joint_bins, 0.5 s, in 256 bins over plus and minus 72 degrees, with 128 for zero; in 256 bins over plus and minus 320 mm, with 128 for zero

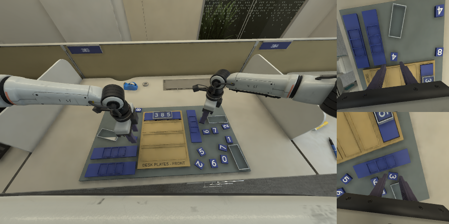R joints 84 35 -105 83 -93 71 164, 515 -201 49, 0 0 -100, 91 -41 0, 45. L joints 93 41 -113 115 -98 70 -12, 391 164 75, 1 0 -100, 100 5 1, 50. Torso joints 362. Base. Head 0 52. Camera 145 0 573, 61 0 -79, 0 -100 0

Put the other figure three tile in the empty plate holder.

128 128 128 128 128 128 128 89 128 163 120 149 115 127 117 99 128 128 128 128 128 128
